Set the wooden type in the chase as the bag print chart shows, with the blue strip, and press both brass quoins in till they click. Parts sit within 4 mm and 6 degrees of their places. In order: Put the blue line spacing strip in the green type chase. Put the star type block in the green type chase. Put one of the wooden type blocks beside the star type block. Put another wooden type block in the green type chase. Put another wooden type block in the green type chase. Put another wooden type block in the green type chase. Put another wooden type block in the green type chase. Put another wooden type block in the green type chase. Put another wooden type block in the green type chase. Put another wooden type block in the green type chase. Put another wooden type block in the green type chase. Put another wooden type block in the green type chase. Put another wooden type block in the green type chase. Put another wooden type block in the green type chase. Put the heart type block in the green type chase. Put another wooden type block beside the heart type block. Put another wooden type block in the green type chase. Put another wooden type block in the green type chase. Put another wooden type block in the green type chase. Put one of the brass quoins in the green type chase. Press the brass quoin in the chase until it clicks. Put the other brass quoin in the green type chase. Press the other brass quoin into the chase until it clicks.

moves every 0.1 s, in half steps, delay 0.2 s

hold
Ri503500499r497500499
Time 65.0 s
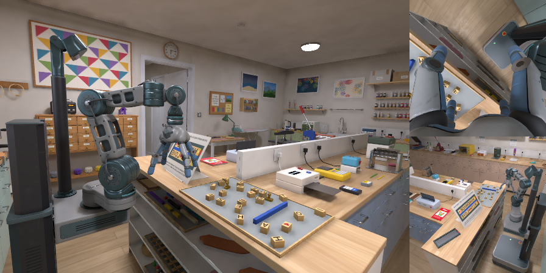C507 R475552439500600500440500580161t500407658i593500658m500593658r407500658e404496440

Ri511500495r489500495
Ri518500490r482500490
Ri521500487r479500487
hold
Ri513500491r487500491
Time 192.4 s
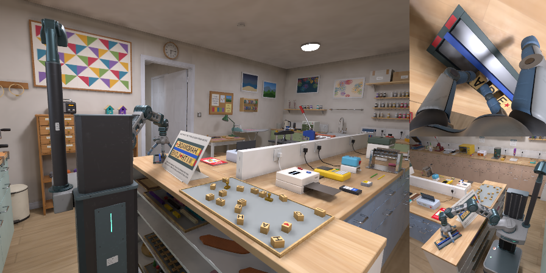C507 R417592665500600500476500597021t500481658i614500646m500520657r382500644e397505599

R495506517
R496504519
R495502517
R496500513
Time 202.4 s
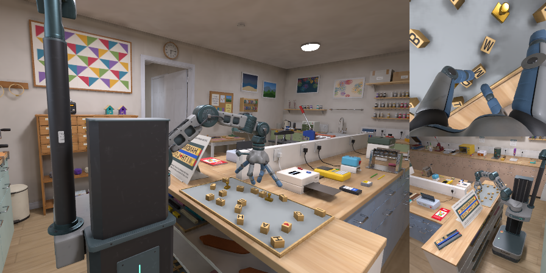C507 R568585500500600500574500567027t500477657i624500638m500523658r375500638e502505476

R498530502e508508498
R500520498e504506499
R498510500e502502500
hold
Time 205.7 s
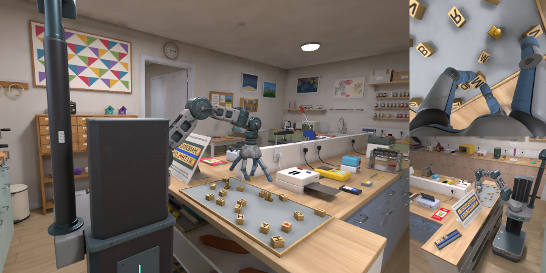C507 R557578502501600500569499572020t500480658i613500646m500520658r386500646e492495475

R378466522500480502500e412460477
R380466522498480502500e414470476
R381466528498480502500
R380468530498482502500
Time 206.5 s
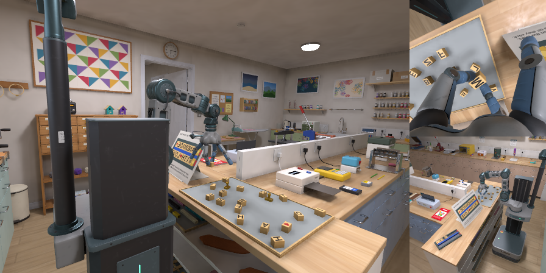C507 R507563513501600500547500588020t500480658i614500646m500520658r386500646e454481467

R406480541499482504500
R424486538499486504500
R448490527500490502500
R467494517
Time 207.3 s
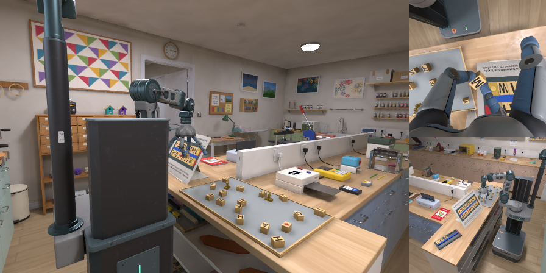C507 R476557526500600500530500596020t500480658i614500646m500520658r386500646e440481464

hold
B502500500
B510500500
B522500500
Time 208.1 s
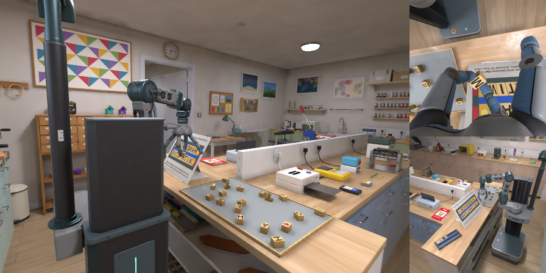C507 R470557535500600500530500596020t500480658i614500646m500520658r386500646e435481471

B562500501
B564500501
B565500501
B563500501
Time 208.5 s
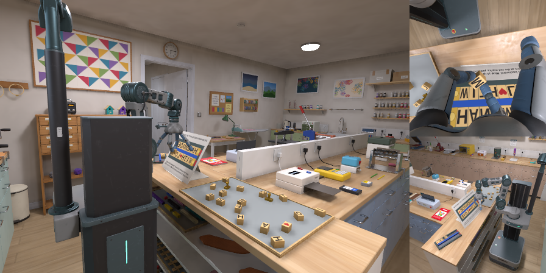C507 R454557556500600500529500596020t500480658i614500646m500520658r386500646e420481491

R500500500 B559500501
B553500501
B546500501
B537500500
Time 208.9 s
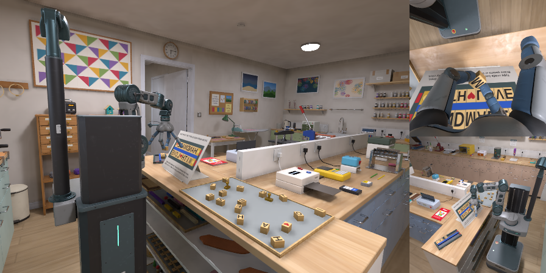C507 R437557577500600500529500596020t500480658i614500646m500520658r386500646e404481513

B526500500
B515500500
hold
hold
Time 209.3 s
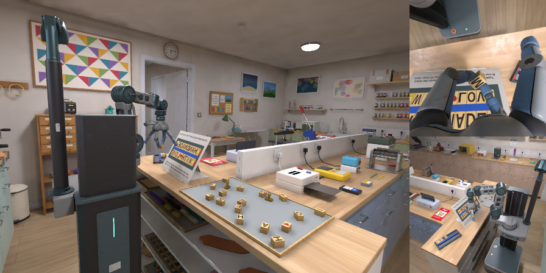C507 R428557589500600500529500596020t500480658i614500646m500520658r386500646e393481526

hold
hold
hold
hold
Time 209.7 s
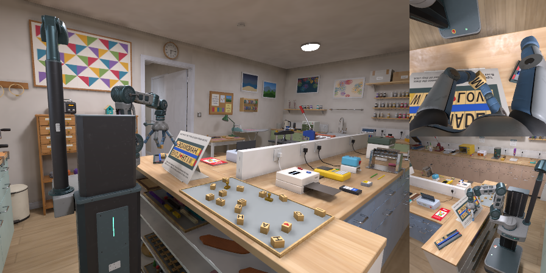C507 R428557589500600500529500596020t500480658i614500646m500520658r386500646e392481527

R492500510500494500500
R480500522500488500500
R462500542500476500500
R445502560500466500500
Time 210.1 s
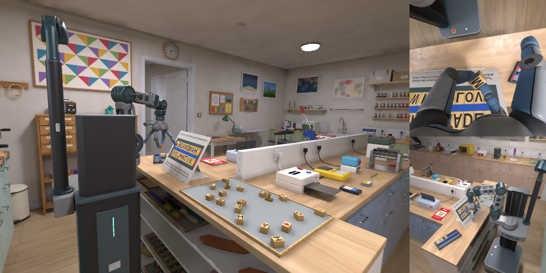C507 R427557591500600500526500597020t500480658i614500646m500520658r386500646e393481528

R430504579500458500500
R424506591500454500500
R431512595502454500500
R448522598502460500500
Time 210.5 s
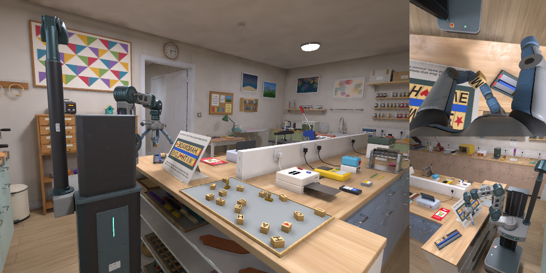C507 R415558604500600499501501600020t500480658i614500646m500520658r386500646e393481535

R475536601502470502500
R502550604502480502500
R524560601502488500500
R536564599502494500500
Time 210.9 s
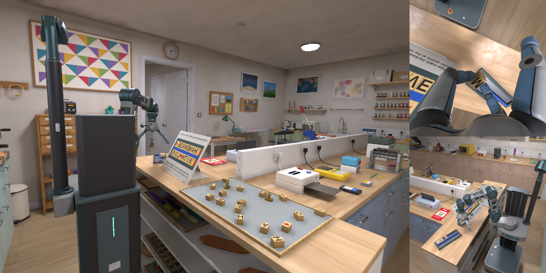C507 R406563625500600499474501597020t500480658i614500646m500520658r386500646e392482554

R542564598502498500500
R543562593502498500500
R538556580
R533546565
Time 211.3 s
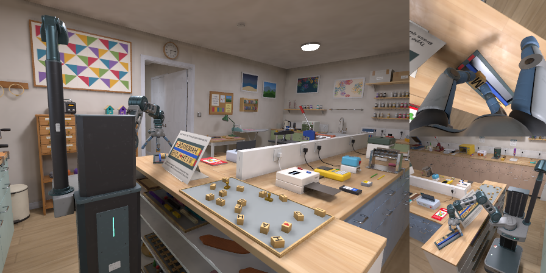C507 R413576646499600499470501595020t500480658i614500646m500520658r386500646e396491577

R525530544
R516518527
R509508513
hold
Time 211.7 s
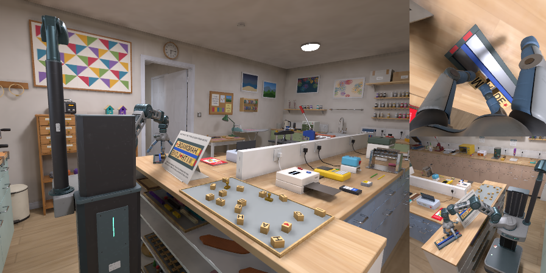C507 R418585658499600499469501595020t500480658i614500646m500520658r386500646e400503591

R502498500502500500500
R502498500502500500500
hold
hold
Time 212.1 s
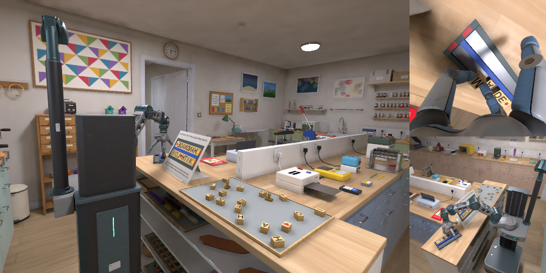C507 R419586660500600500469500595020t500480658i614500646m500520658r386500646e400504592

hold
R500510498
R500522498
R500524500
R498520500
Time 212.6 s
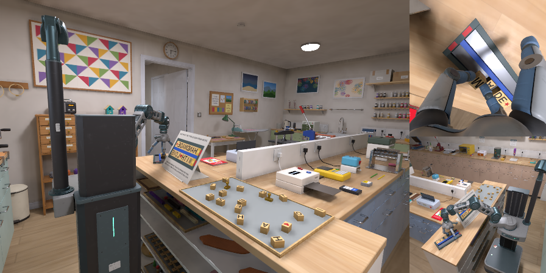C507 R419587659500600500469500595020t500480658i614500646m500520658r386500646e400504592

R496512499
R494508499
R496506499
R498510500
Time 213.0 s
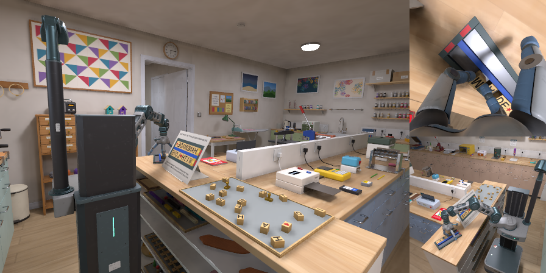C507 R418591659500600500469500595020t500480658i614500646m500520658r386500646e400505593

R498512502
R499512506
R498510511
R497508515
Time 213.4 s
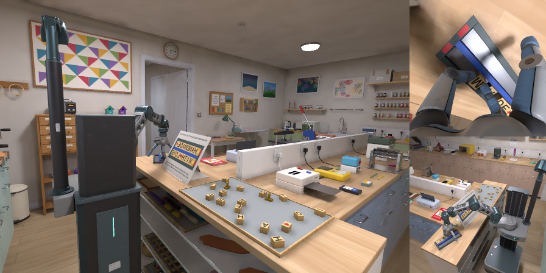C507 R418593660500600500469500595020t500480658i614500646m500520658r386500646e400506593

R496504519
R496502519
R497500515
R500500508
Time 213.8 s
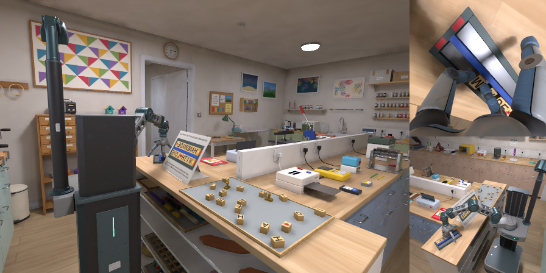C507 R417594663500600500469500595020t500480658i614500646m500519658r386500646e400508596

hold
hold
R498500500
hold
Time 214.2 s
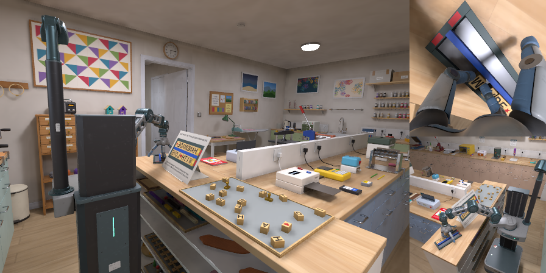C507 R417594665500600500469500595020t500480658i614500646m500519658r386500646e399510597

hold
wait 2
Rm500496499
Rt500501500m500499500
Rt500499500m500501500
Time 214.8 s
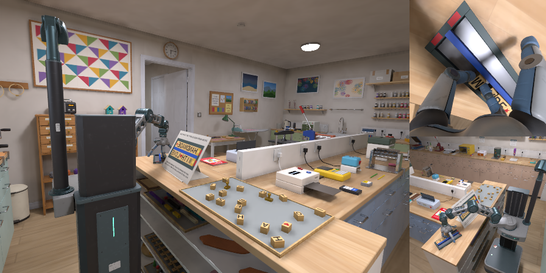C507 R417594665500600500469500595020t500480658i614500646m500519658r386500646e399510597

Rt500497500m500503500
Rt500495500m500505500
hold
Rm500504500
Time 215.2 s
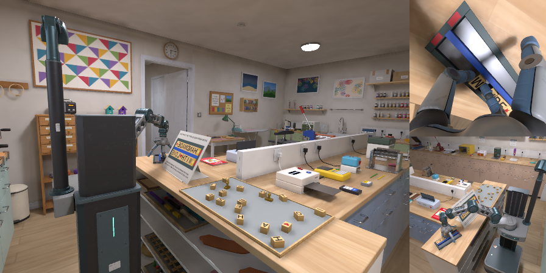C507 R417594665500600500469500595023t500479658i614500646m500521659r386500646e399510597

hold
Rm500503500
Rm500503500
Rm500504500
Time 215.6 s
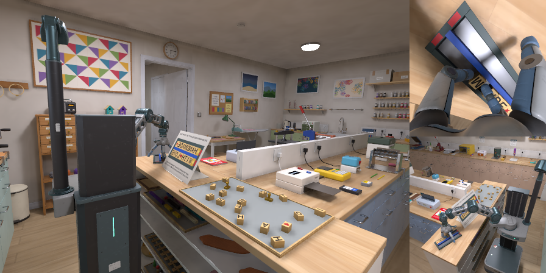C507 R417594665500600500469500595030t500475658i614500646m500524658r386500646e399510597

hold
Rm500504501
hold
Rm500504502
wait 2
R500486500m500504502
R500470500
R498448498500502500500
R495436495500508500500t500503499i511500492m500496499r490500492
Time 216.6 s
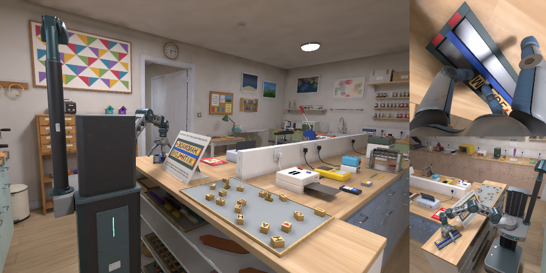C507 R417593665500600500469500595032t500475658i614500646m500526658r386500646e399510597

R487440484498522500500t500505498i508500495m500492497r493500494
R478450472498540500500t500502499i509500493m500495498r492500493e490464471
R471456459500554500500r496500496
R470458451500564500500
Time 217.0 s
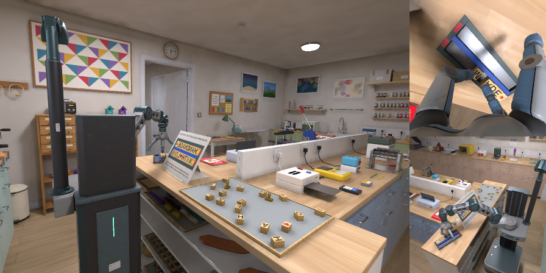C507 R416582663500600500476500597029t500477657i621500641m500525658r380500642e398505594

R467458445498568500500
R470458441498568500500
R482458428498566500500
R495458415498560500500
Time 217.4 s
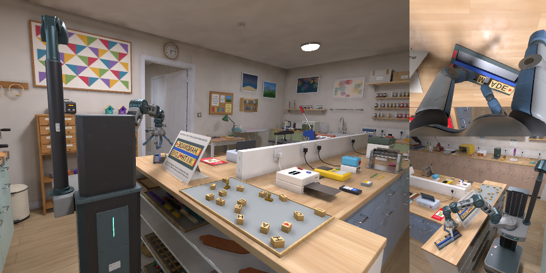C507 R409573654500600501520499598027t500477657i624500638m500523657r376500638e393495584

R515464403498550500500
R536470393498538500500
R553476389498524502500
R560482392498514502500e515484411
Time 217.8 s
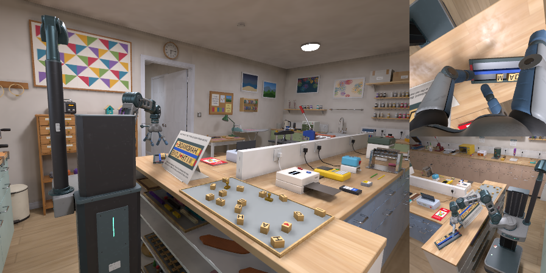C507 R408564637501600501560499580027t500477657i624500638m500523657r376500638e390485568

R566486393498506500500e516490417
R569488395e513494424
R572490398
R570492402
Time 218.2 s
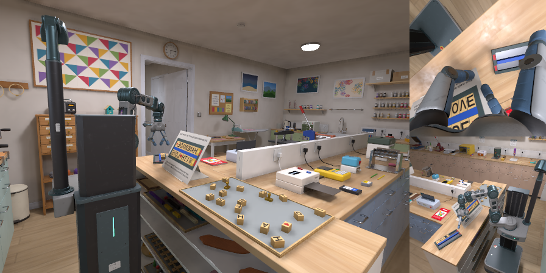C507 R420560614500600501570499571027t500477657i624500638m500523657r376500638e391481548

R562494414498498500500
R549496431498496500500
R534498455
R521498473
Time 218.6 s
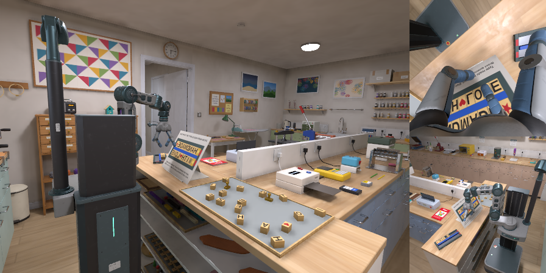C507 R434558593500600501570499572027t500477657i624500638m500523657r376500638e393481535

R509498486
hold
hold
hold
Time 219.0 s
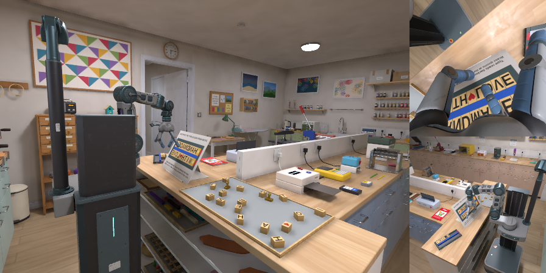C507 R439558586500600500569500573027t500477657i624500638m500523657r376500638e393481532

hold
hold
R498500502
hold
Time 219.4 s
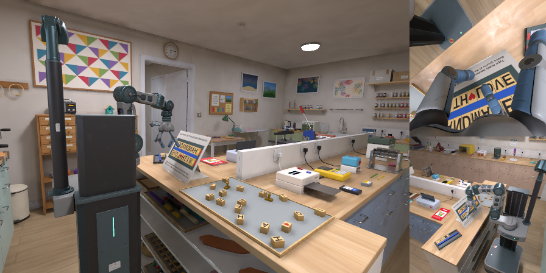C507 R439558586500600500569500573027t500477657i624500638m500523657r376500638e393481532

hold
hold
hold
B495500500
B484500500
